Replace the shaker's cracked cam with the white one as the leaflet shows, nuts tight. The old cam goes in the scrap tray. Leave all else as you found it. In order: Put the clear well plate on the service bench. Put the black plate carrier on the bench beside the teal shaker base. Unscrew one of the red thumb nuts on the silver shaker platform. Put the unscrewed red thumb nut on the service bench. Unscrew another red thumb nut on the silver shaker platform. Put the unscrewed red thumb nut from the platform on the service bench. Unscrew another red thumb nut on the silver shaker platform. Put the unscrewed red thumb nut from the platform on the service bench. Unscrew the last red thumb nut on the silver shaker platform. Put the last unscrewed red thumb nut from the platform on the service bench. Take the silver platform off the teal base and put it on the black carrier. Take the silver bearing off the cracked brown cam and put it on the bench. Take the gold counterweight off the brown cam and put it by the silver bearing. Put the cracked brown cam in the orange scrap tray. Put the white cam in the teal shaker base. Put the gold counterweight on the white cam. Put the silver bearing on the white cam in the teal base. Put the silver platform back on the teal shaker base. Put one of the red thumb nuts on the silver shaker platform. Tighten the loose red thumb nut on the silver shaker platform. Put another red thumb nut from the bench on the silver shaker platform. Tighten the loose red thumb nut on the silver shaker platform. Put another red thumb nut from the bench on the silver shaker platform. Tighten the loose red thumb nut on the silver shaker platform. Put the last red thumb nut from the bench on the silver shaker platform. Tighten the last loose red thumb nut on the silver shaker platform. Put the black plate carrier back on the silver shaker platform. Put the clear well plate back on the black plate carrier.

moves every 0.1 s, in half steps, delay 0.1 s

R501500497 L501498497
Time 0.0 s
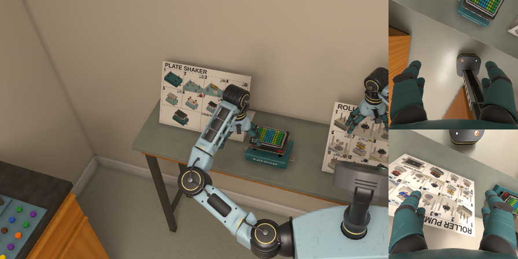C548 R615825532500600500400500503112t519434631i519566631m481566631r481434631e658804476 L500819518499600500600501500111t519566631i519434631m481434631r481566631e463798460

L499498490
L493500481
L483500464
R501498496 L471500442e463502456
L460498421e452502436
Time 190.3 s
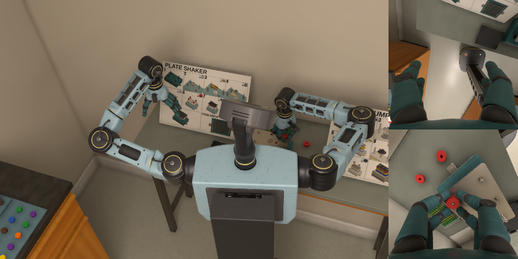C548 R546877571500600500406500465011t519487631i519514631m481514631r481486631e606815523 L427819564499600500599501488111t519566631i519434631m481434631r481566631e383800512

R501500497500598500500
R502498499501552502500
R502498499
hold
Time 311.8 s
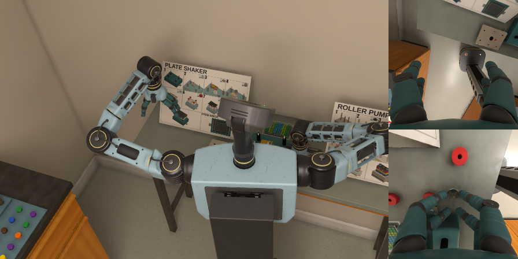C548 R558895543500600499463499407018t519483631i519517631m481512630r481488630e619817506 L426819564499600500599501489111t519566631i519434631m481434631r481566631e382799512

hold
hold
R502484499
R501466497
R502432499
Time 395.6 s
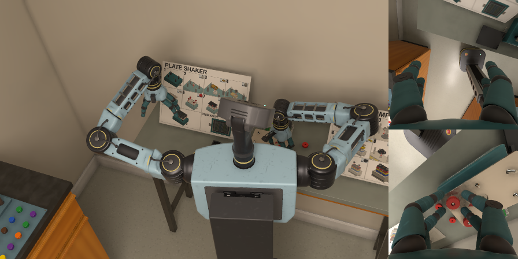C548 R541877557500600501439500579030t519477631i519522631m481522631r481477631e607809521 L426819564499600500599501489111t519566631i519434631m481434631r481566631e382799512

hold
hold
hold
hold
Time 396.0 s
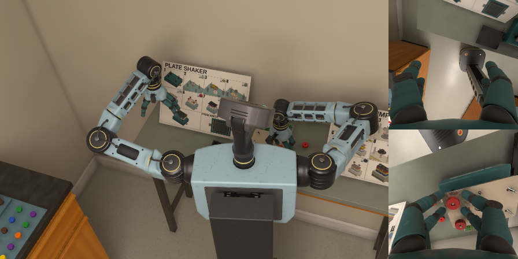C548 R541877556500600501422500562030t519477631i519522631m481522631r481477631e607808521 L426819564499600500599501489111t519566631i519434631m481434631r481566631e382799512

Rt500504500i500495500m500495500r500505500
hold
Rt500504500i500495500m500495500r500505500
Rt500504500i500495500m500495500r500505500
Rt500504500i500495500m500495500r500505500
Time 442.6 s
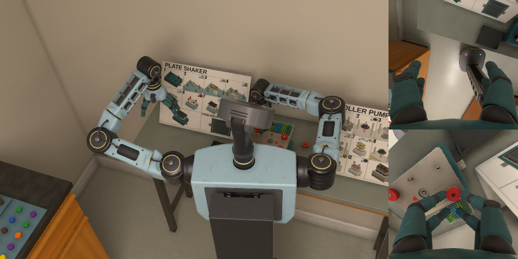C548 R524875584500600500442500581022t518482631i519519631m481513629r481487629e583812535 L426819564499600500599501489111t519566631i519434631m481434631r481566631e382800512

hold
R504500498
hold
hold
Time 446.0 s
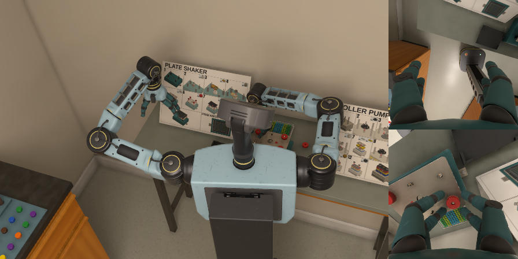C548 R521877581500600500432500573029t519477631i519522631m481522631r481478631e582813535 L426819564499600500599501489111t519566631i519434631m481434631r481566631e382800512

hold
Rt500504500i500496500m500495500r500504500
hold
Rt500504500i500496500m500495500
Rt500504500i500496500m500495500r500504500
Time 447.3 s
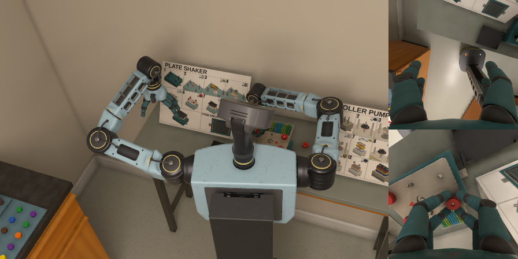C548 R521877581500600500432500573007t519490631i519512631m481509631r481488631e582813535 L426819564499600500599501489111t519566631i519434631m481434631r481566631e382800512

Rt500504500i500501500r500504500
Rt500504500r500504500
Rt500505498i500492497m500490496r500508497
Rt500515491i500474486m500474484r500524486
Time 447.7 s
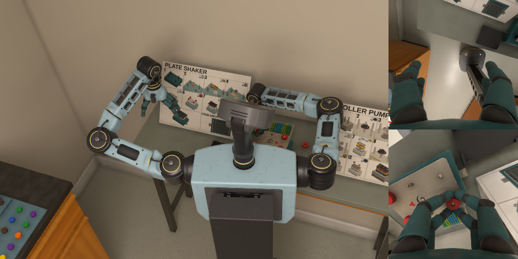C548 R521877581500600500432500573001t519494631i519511631m481507632r481492631e582813535 L426819564499600500599501489111t519566631i519434631m481434631r481566631e382800512

Rt500524483i500463473m500462469r500535472
Rt500527481i500462469m500459464r500538468
Rt500525482i500463470m500461466r500537469
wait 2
R503498496500508500500t499526481i500461467m500459463r500538467
R503500496500518500500t499529477i500458461m500456456r500541460
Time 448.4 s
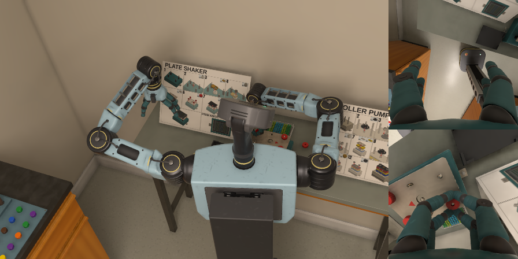C548 R521877581500600500432500573000t519497629i519506629m481504631r481495630e582813535 L426819564499600500599501489111t519566631i519434631m481434631r481566631e382800512

R503500496500540500500t499532474i500456455m500454450r500544454
R503500496500564500500t500528479i500459463m500457458r500540462
R503500496500596500500t500524483i500464470m500461466r500536470
R503500496500620500500t500526481i500461465m500458460r500540464
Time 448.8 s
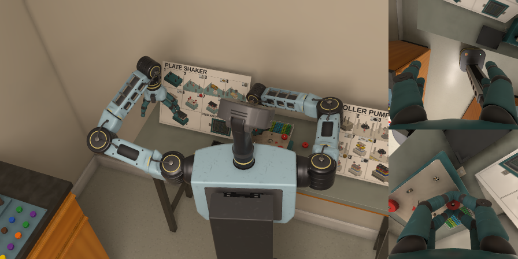C548 R521878581500600500447500585000t519498628i519504629m481504631r481495629e582814535 L426819564499600500599501489111t519566631i519434631m481434631r481566631e382800512

R501500497500636500500t499529477i500458458m500455453r500542458
R501500497502642499500t499531473i500456451m500454446r500544451
R501500497502644499500
R501500497502644499500
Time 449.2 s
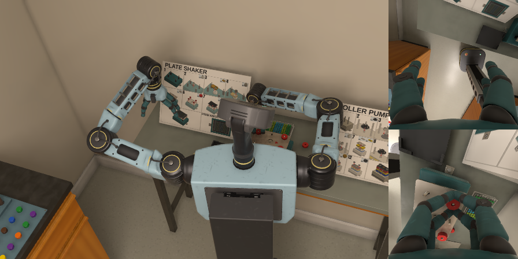C548 R521878581501600500519500598000t519498628i519505630m481504631r481495629e582814535 L426819564499600500599501489111t519566631i519434631m481434631r481566631e382800512

R503498496501644502500t500528477
R503498496501644502500
R501500497500644500500
R501500497500644500500
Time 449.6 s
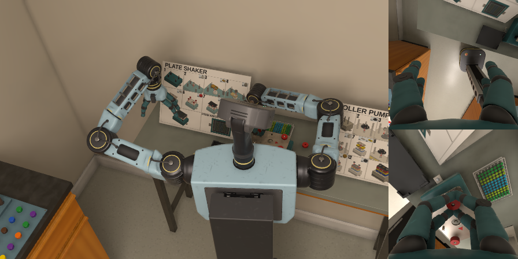C548 R522878580500600500586500551000t519501626i519506630m481504631r481495629e582815535 L426819564499600500599501489111t519566631i519434631m481434631r481566631e382800512

R501500497500644500500i500455449
R501500497502642499500
R501498497500642500500
R501498497500644500500e496498502
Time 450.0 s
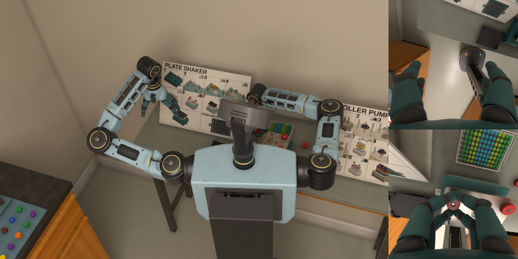C548 R521878579500600499595500470000t519501626i519506631m481504631r481495629e582816535 L426819564499600500599501489111t519566631i519434631m481434631r481566631e382800512

R501498497500644500500
R501498497500644500500
R501498497500644500500
R501498497500644500500i500453447
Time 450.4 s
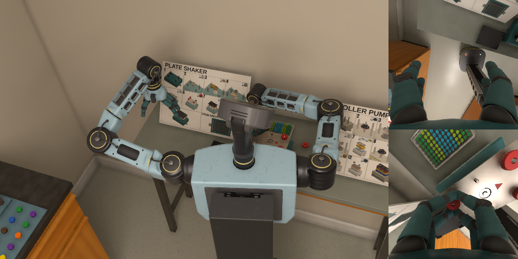C548 R520878579500600499531499405000t519501626i519507631m481504631r481495629e582816535 L426819564499600500599501489111t519566631i519434631m481434631r481566631e382800512

R501498497500644500500
R501498497500642500500
R501498497500642500500
R501498497500644500500
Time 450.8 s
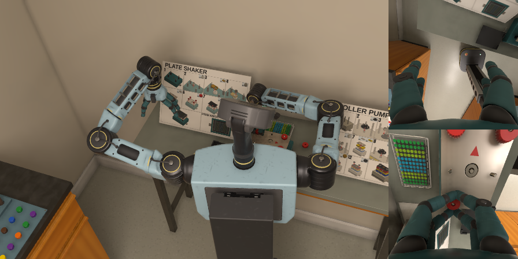C548 R520878580499600500459500409000t519501626i519507631m481504631r481495629e582817535 L426819564499600500599501489111t519566631i519434631m481434631r481566631e382800512

R503498496500644500500
R503498496500644500500
R503498496500644500500
R501498497500636500500
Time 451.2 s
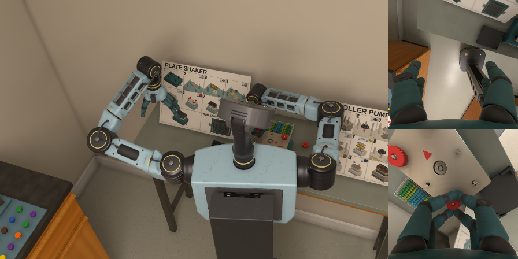C548 R520878581499600500405500470000t519501626i519507631m481504631r481495629e582818535 L426819564499600500599501489111t519566631i519434631m481434631r481566631e382800512

R501498497500596500500
R501498497500552500500
hold
Rt499524482i500456456m500456455r500541460
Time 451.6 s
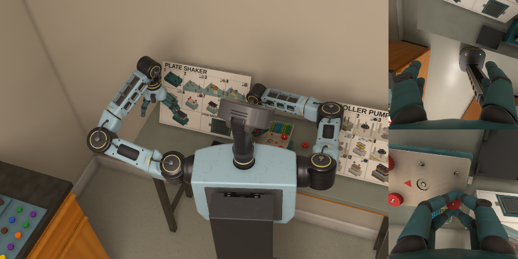C548 R520878581500600501405500531000t519501626i519507631m481504631r481495629e582819535 L426819564499600500599501489111t519566631i519434631m481434631r481566631e382800512

Rt499520486i500460465m500460464r500537468
Rt499519487i500461467m500461466r500536470
R501498497501498502500t499517489i500463471m500464470r500533474
R501498497501494502500t499505497i500477485m500479486r500519488
R503498496500482500500t499491503i500498497m500501498r500499499
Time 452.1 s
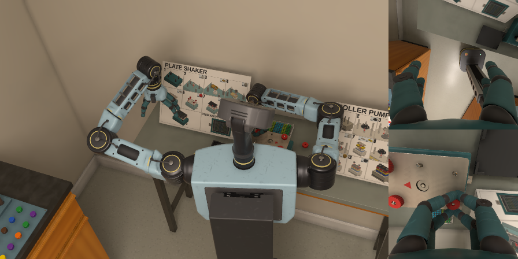C548 R520878581500600501405500532000t519500626i519508631m481504631r481495629e582819535 L426819564499600500599501489111t519566631i519434631m481434631r481566631e382800512

R503498496500466500500t500487505i500505500m500510501r500492502
R503500496500436500500t500488504i500505500
R503500496500400500500t500492503m500507501
R503500496500374500500
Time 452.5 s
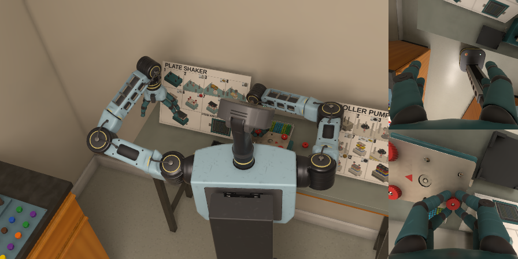C548 R520878581500600500400500500009t519487631i519512631m481513631r481488631e583819535 L426819564499600500599501489111t519566631i519434631m481434631r481566631e382800512

R501498497500360500500
R501498497500356500500r500499500
R501498497500354500500
R501498497500354500500
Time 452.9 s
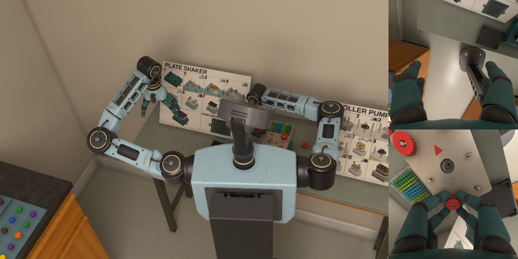C548 R520878580499600500425499434011t519486631i519513631m481514631r481487631e582818535 L426819564499600500599501489111t519566631i519434631m481434631r481566631e382800512

R502498499500354500500
R502498499500354500500
R503498496500354500500
R503498496500354500500
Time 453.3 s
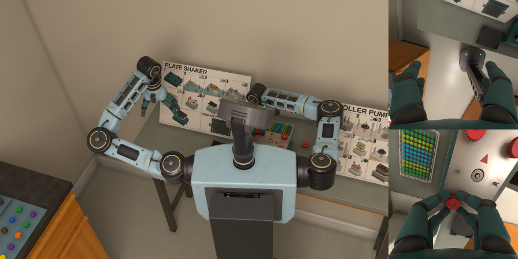C548 R520878579500600499512499401011t519486631i519513631m481514631r481486631e582817535 L426819564499600500599501489111t519566631i519434631m481434631r481566631e382800512

R503498496500354500500
R501498497501354502500
R501498497501354502500
R501498497501354502500
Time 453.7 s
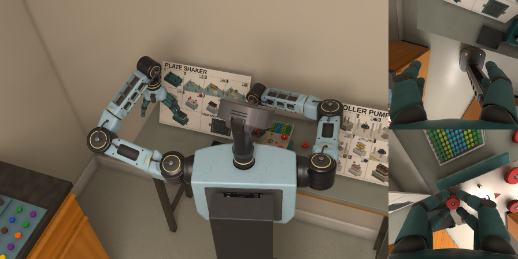C548 R521877579500600499583499444011t519486631i519513631m481514631r481486631e582816535 L426819564499600500599501489111t519566631i519434631m481434631r481566631e382800512

R501498497500352500500
R501500497500352500500
R502500499500354500500
R504500498501354502500
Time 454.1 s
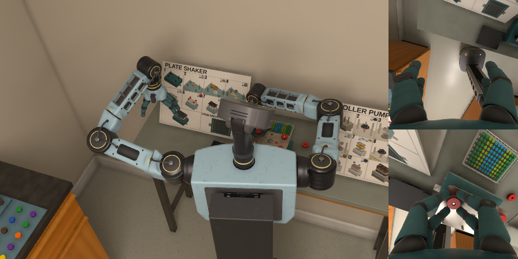C548 R521877579501600499599499517011t519486631i519513631m481514631r481486631e582815535 L426819564499600500599501489111t519566631i519434631m481434631r481566631e382800512

R504498498501354502500
R503498496501354502500
R503498496500354500500
R501498497500354500500
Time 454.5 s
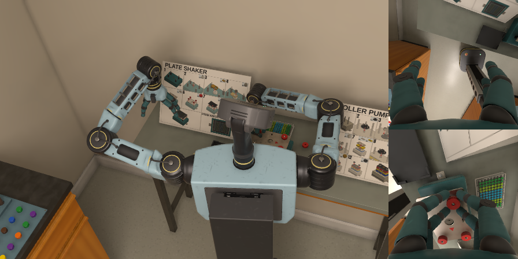C548 R521877580500600500552500585011t519486631i519513631m481514631r481486631e582815535 L426819564499600500599501489111t519566631i519434631m481434631r481566631e382800512

R501498497500354500500
R501498497500354500500
R503498496500354500500
R504498498500380500500
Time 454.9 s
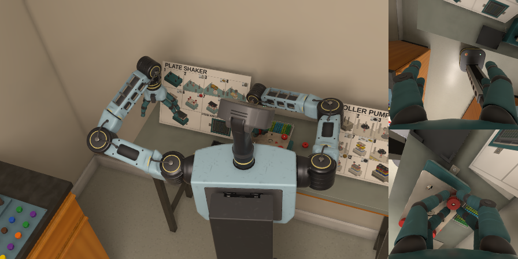C548 R521877581500600501469499595011t519486631i519513631m481514631r481486631e582814535 L426819564499600500599501489111t519566631i519434631m481434631r481566631e382800512

R502498499500426500500
R502500499500468500500
R501500497
hold
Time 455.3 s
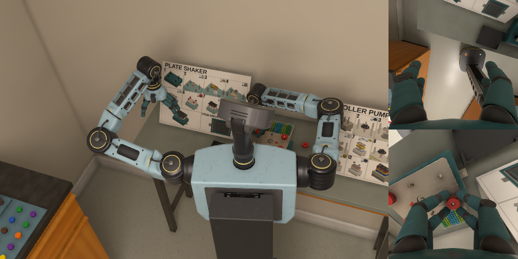C548 R521877581500600501432500573011t519486631i519513631m481514631r481486631e582814535 L426819564499600500599501489111t519566631i519434631m481434631r481566631e382800512

hold
Rt500506500i500495500m500494500r500505500
hold
R501498497500502500500t500506500i500495500m500494500r500505500
Rt500506500i500495500m500494500r500506500
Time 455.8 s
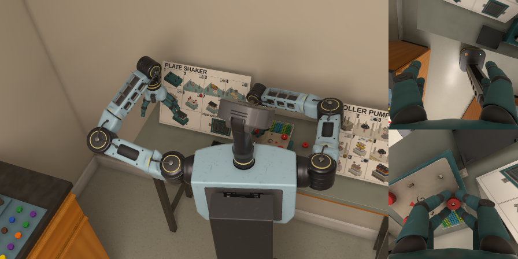C548 R521877581500600501432500573003t519491631i519510631m481510632r481490631e582814535 L426819564499600500599501489111t519566631i519434631m481434631r481566631e382800512

R501498497500504500500t500503500i500497500m500498500r500504500
R503498496500506500500t500513493i500481490m500479489r500520490
R503498496500518500500t500522487i500468479m500467478r500532479
R501498497500538500500t500529479i500459466m500459465r500540466e496496502
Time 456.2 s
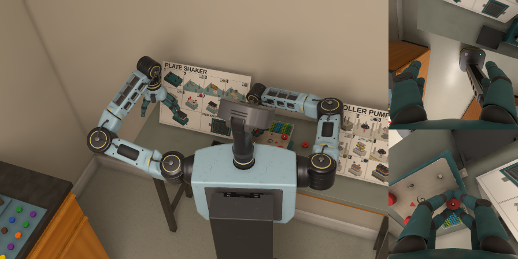C548 R521877581500600500433500575000t519495631i519507631m481507632r481494631e582814535 L426819564499600500599501489111t519566631i519434631m481434631r481566631e382800512

R501498497500576500500t500525482i500462468m500463468r500536469
R501498497500610500500
R501498497501634502500t499527480i500460464m500461464r500538465
R501498497500644500500t499528477i500458458m500458458r500541459
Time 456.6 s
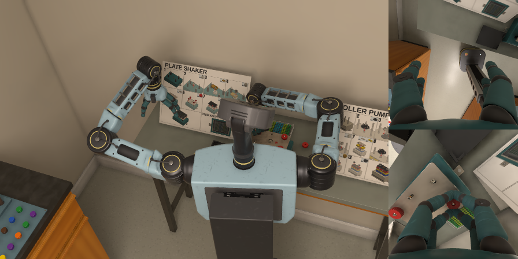C548 R521877581500600500465500594000t520499629i519504630m481503630r481497630e582814535 L426819564499600500599501489111t519566631i519434631m481434631r481566631e382800512

R501498497502648499500t499531474i500455450m500455450r500543452
R501498497502648499500t499531473i500453446m500454447r500544449
R501498497502648499500
R501498497501648502500
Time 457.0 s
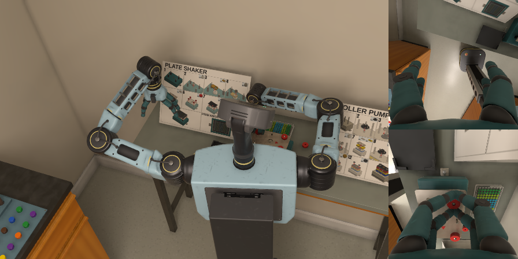C548 R521877580501600500556499583000t520500627i519506631m481504631r481497630e582815535 L426819564499600500599501489111t519566631i519434631m481434631r481566631e382800512

R502500499500648500500m500454446
R502500499500648500500
R502498499500646500500r500542451
R504498498500646500500i500452444r500541453e498498501
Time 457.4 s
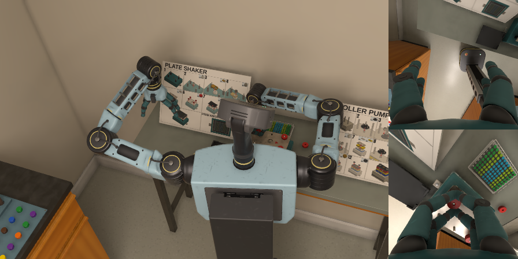C548 R521877580501600500598499521000t520500627i519506632m481504631r481500628e582815535 L426819564499600500599501489111t519566631i519434631m481434631r481566631e382800512

R504498498500648500500m500453445
R503500496500648500500
R503500496500648500500m500453444
R503500496500648500500
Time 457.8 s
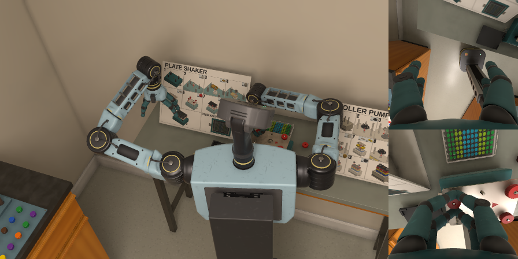C548 R521877579500600499579500439000t520500627i519507632m481505632r481500628e582815535 L426819564499600500599501489111t519566631i519434631m481434631r481566631e382800512

R503498496500648500500
R502498495500648500500
R502498495500646500500
R502498495500646500500
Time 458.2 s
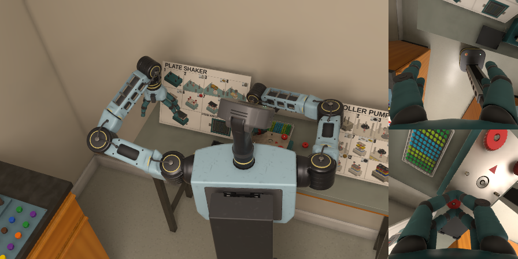C548 R520877580499600500505500400000t520500627i519507632m481506632r481500628e582816535 L426819564499600500599501489111t519566631i519434631m481434631r481566631e382800512

R501498497500648500500
R504500498500648500500m500451443r500540454
R504500498500648500500
R504500498500648500500
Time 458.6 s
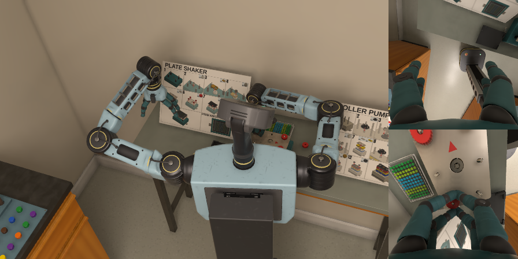C548 R520877580499600500427500431000t520501627i519507632m481507633r481501627e582817535 L426819564499600500599501489111t519566631i519434631m481434631r481566631e382800512

R503500496500648500500
R503500496500640500500e496498502
R503498496500598500500
R503498496500552500500
